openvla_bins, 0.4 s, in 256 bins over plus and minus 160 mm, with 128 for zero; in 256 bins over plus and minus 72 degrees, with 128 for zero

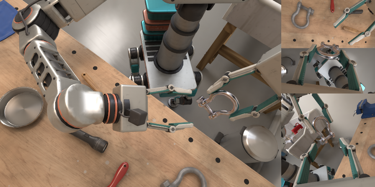R 110 38 487, 91 3 42, 1 99 -11, 70. L 208 19 469, -44 40 81, -64 -77 3, 72. Camera 715, 11 -39 -91

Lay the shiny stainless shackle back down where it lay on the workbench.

140 128 135 109 129 119 159 128 128 128 107 146 165 110
